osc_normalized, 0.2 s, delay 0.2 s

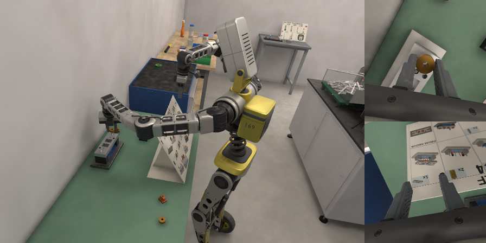R 366 4 302, 0 0 -100, -42 91 0, 44. L 595 315 121, 16 -18 -97, -72 -69 1, 28. Base. Camera -248 1038 910, 41 -73 -55, -83 -54 9

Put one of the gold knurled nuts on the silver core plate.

[0.000, 0.000, 0.000, 0.000, 0.000, 0.000, 0.20, 0.000, 0.001, -0.034, 0.000, 0.000, 0.000, 1.00, 0.000, 0.000, 0.000]
